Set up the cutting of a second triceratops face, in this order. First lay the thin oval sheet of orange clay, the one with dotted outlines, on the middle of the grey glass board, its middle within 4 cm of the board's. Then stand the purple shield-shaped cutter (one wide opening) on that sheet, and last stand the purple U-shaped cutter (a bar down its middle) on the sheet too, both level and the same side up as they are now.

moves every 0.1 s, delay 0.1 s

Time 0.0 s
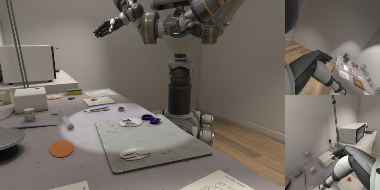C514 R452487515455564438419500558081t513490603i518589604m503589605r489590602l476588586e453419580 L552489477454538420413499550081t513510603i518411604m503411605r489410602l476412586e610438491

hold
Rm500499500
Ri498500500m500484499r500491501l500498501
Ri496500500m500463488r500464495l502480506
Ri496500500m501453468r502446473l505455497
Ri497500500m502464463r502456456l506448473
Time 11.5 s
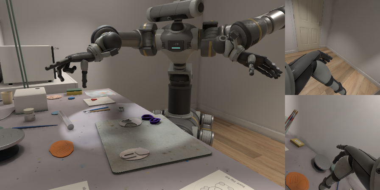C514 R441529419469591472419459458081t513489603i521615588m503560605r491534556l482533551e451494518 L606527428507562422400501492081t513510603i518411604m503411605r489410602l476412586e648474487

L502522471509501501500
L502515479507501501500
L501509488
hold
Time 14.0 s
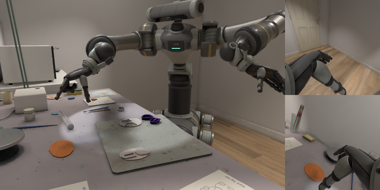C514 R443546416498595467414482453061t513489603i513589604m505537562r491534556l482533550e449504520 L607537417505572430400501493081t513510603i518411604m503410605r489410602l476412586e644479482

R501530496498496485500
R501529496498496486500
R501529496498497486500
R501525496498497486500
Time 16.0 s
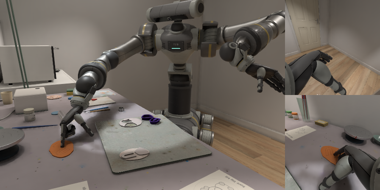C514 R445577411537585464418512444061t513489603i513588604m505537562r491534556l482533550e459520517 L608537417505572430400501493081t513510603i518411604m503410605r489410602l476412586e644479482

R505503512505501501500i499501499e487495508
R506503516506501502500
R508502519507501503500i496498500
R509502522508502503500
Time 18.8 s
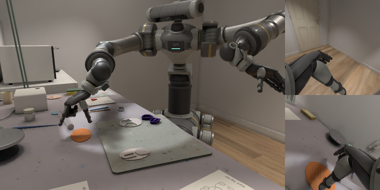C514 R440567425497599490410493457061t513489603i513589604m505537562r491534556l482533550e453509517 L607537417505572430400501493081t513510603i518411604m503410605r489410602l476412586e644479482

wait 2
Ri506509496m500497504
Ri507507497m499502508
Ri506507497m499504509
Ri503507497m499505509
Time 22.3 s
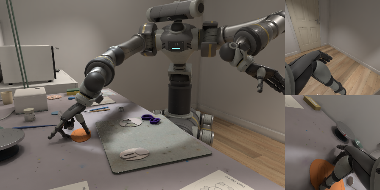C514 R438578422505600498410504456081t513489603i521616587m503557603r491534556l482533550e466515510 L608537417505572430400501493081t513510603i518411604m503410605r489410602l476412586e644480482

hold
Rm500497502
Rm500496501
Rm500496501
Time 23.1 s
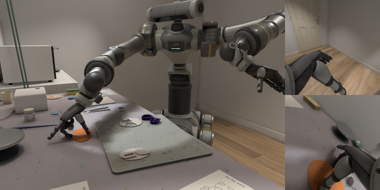C514 R438578422506600499410504457081t513487602i521616587m503545603r491534556l482533550e466515510 L607537417505572430400501493081t513510603i518411604m503410605r489410602l476412586e644479482

Rm500496500
Rm500495500
hold
Rm501495500
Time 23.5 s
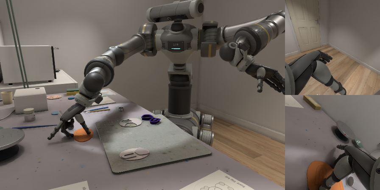C514 R438579422506600499410505457079t513486602i521616587m503541602r491534556l482533550e466515510 L607537417505572430400501493081t513510603i518411604m503410605r489410602l476412586e644479482

R503507501m501496500
R503508501m501495500
Rm500495500
hold
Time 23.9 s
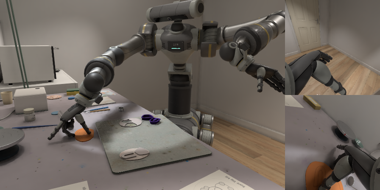C514 R438579422506600499410505457079t513485602i521616587m504538602r491534556l482533550e466515510 L607537417505572430400501493081t513510603i518411604m503410605r489410602l476412586e644479482

hold
Rm501499497
hold
hold
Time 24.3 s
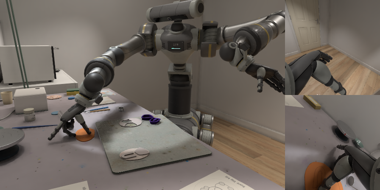C514 R439579422506600499410505457078t513485602i521616587m505536600r491534556l482533550e466516510 L607537417505572430400501493081t513510603i518411604m503410605r489410602l476412586e644479482

hold
Rm499499498
hold
hold
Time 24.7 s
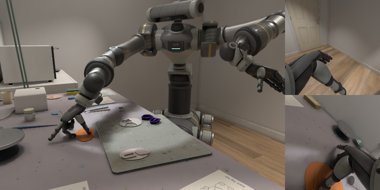C514 R439579422507600499410506457078t513485602i521616587m504537599r491534556l482533550e466516510 L607537417505572430400501493081t513510603i518411604m503410605r489410602l476412586e644479482

Rm500498498
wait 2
Rm500495494
hold
Rm500495494
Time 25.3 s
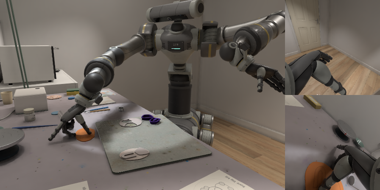C514 R439579422507600499410506457078t513485602i521616587m504536596r491534556l482533550e466516510 L607537417505572430400501493081t513510603i518411604m503410605r489410602l476412586e644479482

Rm500496494
Rm500496494
Rm500496494
Rm500496494
Rm500497494
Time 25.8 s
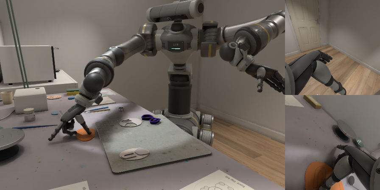C514 R439579422507600499410506457076t513485602i521616587m504532589r491534556l482533550e466516510 L607537417505572430400501493081t513510603i518411604m503410605r489410602l476412586e644479482

hold
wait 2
Rt500505502
Rt502516503
Rt502517503
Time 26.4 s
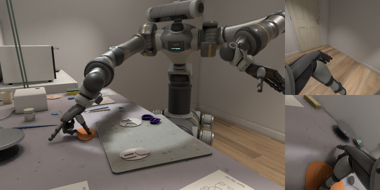C514 R439579422507600499410506457075t513486602i521616587m504531585r491534556l482533550e466516510 L607537417505572430400501493081t513510603i518411604m503410605r489410602l476412586e644479482

Rt502519503
Rt503518502
hold
Rt502513501
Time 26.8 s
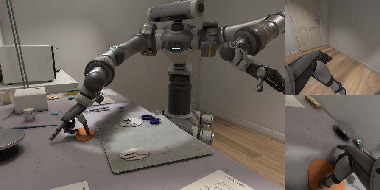C514 R440579422508600499410507456065t514495604i521616587m504531584r491534556l482533550e466515510 L608537417505572430400501493081t513510603i518411604m503410605r489410602l476412586e644479482

hold
hold
R497503500t498500500i493478514m501504481
R497500500i491467518m501506478
R498498500500501505500i493468514m501506483
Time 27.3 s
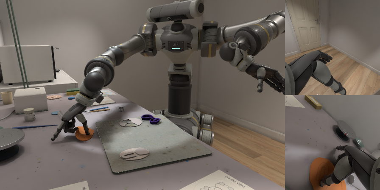C514 R439578422508600499410506456057t514495604i515596601m505533568r491534556l482533550e465515511 L607537417505572430400501493081t513510603i518411604m503410605r489410602l476412586e644480482

R500496500500500508500i497481504
R500498501i500490500
R498500501501500502500i500493499
R496501502i500493499
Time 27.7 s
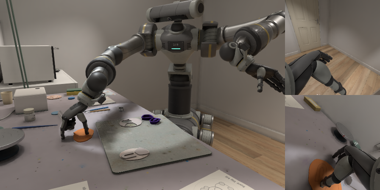C514 R438577423501600500410500456048t513495604i513575605m505536562r491534556l482533550e465515511 L607537417505572430400501493081t513510603i518411604m503410605r489410602l476412586e644479482

R497501503i500491500
R496502503i500490500
R496502503i500489500
R498501502t500507501i500497500
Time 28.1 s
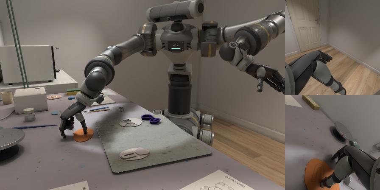C514 R437577424500600500410500457042t513495604i513564605m505536562r491534556l482533550e464515512 L607537417505572430400501493081t513510603i518411604m503410605r489410602l476412586e644479483

Rt500522501i501486497m500500498r500500498l500500498
Rt500504500i500498500m500501500r500501500l500500499
Rt500503500i500498501m500500501r500500501l501500500
Rt500501499m500500501r500500501l500500501
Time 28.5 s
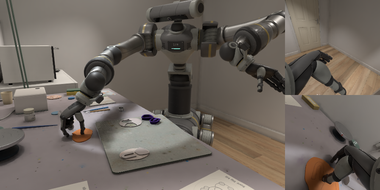C514 R437577424500600500410501457031t513504605i513558605m505537562r492534555l482533549e463515512 L607537417505572430400501493081t513510603i518411604m503410605r489410602l476412586e644479482

Rt500506499
Rt500510500
Rt500512500
Rt500508500i500495499
Rt501518497i502480494m500500499r500500498l501500499
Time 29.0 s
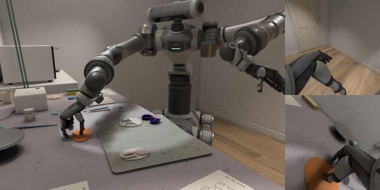C514 R437577424501600500410501457024t513511605i513558606m505536562r492534556l482533550e463515512 L607537417505572430400501493081t513510603i518411604m503410605r489410602l476412586e644479482

Rt500502500i500501500m500500501r500501500l501500500
Rt500502500r500500501
Rt499499501i499511502m500500501r500500501
Rt499498501i499501501
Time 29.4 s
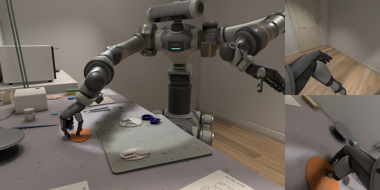C514 R437577424500600500410500457014t513520604i513556605m505536563r492534556l482533550e463515512 L607537417505572430400501493081t513510603i518411604m503410605r489410602l476412586e644479482

Rt500502501i500495500
Rt500505500i500494500
Rt500505500i501493500
Rt500506500i501494500
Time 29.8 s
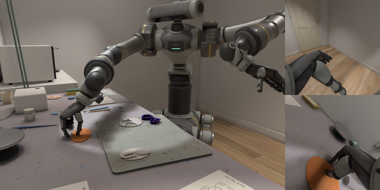C514 R437577424501600500410501457010t513522605i513553606m505536563r492534556l482533550e463515512 L607537417505572430400501493081t513510603i518411604m503410605r489410602l476412586e644479482

Rt500506500i501493500
Rt500507499i501493499
Rt500504499i501492499
hold
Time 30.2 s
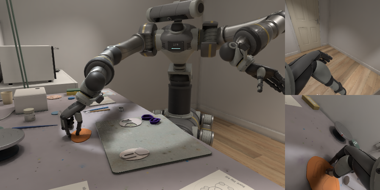C514 R437577424501600500410501457007t513523605i514549607m505536563r492534556l482533550e463515512 L607537417505572430400501493081t513510603i518411604m503410605r489410602l476412586e644479482

Rt500509498i501492497m500500499r500500499l500500499
Rt501512497i502490496m500500497r500500497l500500498
Ri501491497
Rm500500497l500500498
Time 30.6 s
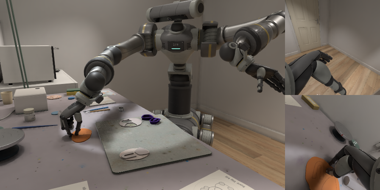C514 R437577424501600500410501457000t513528604i514544605m505537561r492534554l482533549e463515512 L607537417505572430400501493081t513510603i518411604m503410605r489410602l476412586e644479482

Rm500500497r500500498l500500498
Rr500500498
Rm500500497r500500498l501501498
Rr500501498
Rl500501499
hold
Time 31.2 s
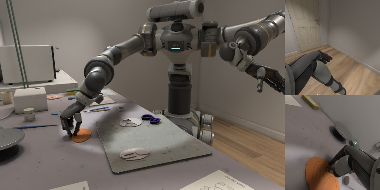C514 R437577424500600500410500457000t513530604i514544606m505537556r492534550l482534545e463515512 L607537417505572430400501493081t513510603i518411604m503410605r489410602l476412586e644479482

R501500500
R502497499
R503493499
R504489499
R505486499
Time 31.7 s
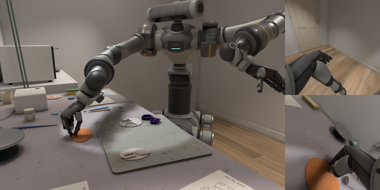C514 R438576424500600500410501457000t513530604i514544605m505537556r492535550l482534545e463514512 L607537417505572430400501493081t513510603i518411604m503410605r489410602l476412586e644479482

R506483499
R508479498e495486500
R509476498
R511474498
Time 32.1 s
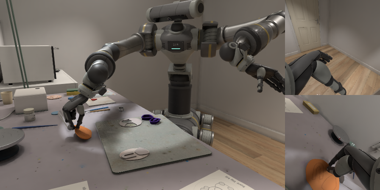C514 R440569423500600500410500457000t513530604i514543605m505537556r492535550l482534545e461510512 L607537417505572430400501493081t513510603i518411604m503410605r489410602l476412586e644480482

R511473498
R510475497
R508480498t500505499
R505487499
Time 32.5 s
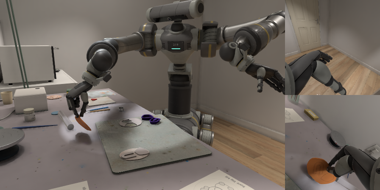C514 R445557422500600500410500457000t513530604i514543605m505537556r492535550l482534545e460504512 L607537417505572430400501493081t513510603i518411604m503410605r489410602l476412586e644480482

R502495500
hold
Ri501494498
R500500500
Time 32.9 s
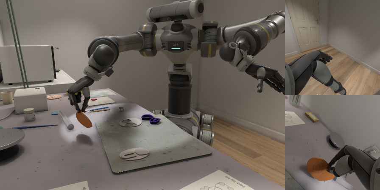C514 R446554422500600500410500457000t513530604i514543605m505537556r492535550l482534545e460503512 L607537417505572430400501493081t513510603i518411604m503410605r489410602l476412586e644480482

hold
Rt500506498
hold
hold
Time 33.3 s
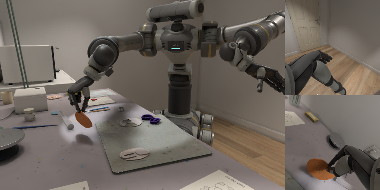C514 R446554422500600500410500457000t513530604i514542605m505537556r492535550l482534545e460503512 L607537417505572430400501493081t513510603i518411604m503410605r489410602l476412586e644480482

hold
hold
hold
hold
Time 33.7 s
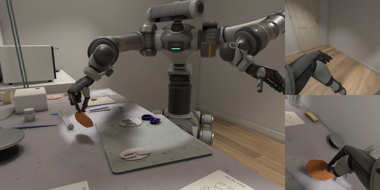C514 R446554422500600500410500457000t513530604i514543605m505537556r492535550l482534545e460503512 L607537417505572430400501493081t513510603i518411604m503410605r489410602l476412586e644480482

hold
hold
hold
R506500501
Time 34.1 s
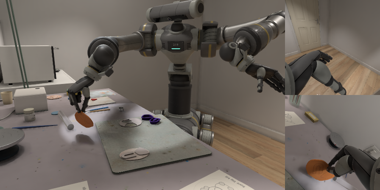C514 R446554422500600500410500457000t513530604i514543605m505537556r492535550l482534545e460503512 L607537417505572430400501493081t513510603i518411604m503410605r489410602l476412586e644480482

R513500502500499500500
R520500503
R526500504500498500500
R533500505500498500500e501497500
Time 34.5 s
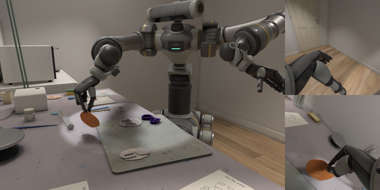C514 R454554423500600500411500455000t513530604i514543605m505537556r492535550l482534545e459503512 L607537417505572430400501493081t513510603i518411604m503410605r489410602l476412586e644480482

R539499506500497500500e503496498
R545498506500497500500e506497496
R548500507500497500500e509500494
R550500506500497500500e512500493
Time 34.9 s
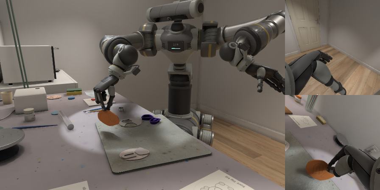C514 R470554425500600500412500452000t513530604i514543605m505537556r492535550l482534545e460502511 L607537417505572430400501493081t513510603i518411604m503410605r489410602l476412586e644479482

R550499507500496500500e514500492
R548499507500496499500e515501492
R545501507500496499500e516502492
R540503506e517503491
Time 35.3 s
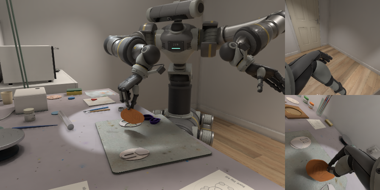C514 R493554428501600499415500447000t512530604i514543605m505537556r492535550l482534545e468503507 L607537417505572430400501493081t513510603i518411604m503410605r489410602l476412586e644479482

R535504505501499500500e517503492
R528505504501499500500e515503493
R523505503
R518504503500499500500
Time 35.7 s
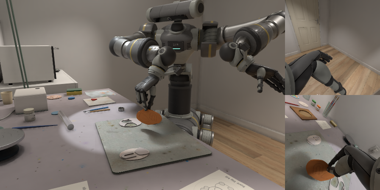C514 R505556430500600500416500445000t512530604i514543605m505537556r492535550l482534545e474504504 L607537417505572430400501493081t513510603i518411604m503410605r489410602l476412586e644479482

R512503501
R503506498500500499500
R494509495501500498500
R488512493502500497500
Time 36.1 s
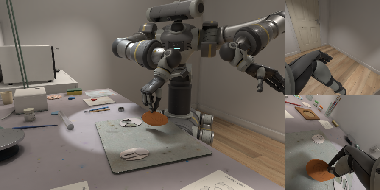C514 R507559430502600501417502445000t512530604i514543605m505537556r492535550l482534545e476506504 L607537417505572430400501493081t513510603i518411604m503410605r489410602l476412586e644479482

R486512491503500495500
R485511490504500494500
R484510489505500493500
R485510490505500492500
